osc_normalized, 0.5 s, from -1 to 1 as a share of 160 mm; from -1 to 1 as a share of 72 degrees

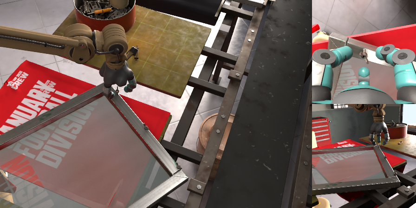R 758 -148 71, 0 0 -100, 7 -100 0, 45, tips 0 -33 120, 29 17 119, -28 16 120. Camera 542 -850 1001, 27 52 -81, 92 -39 6

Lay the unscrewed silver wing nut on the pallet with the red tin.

[0.000, -0.004, -0.065, 0.000, 0.000, 0.007, 0.33, 0.000, 0.000, 0.000, 0.000, 0.000, 0.000, 0.000, 0.000, 0.000]
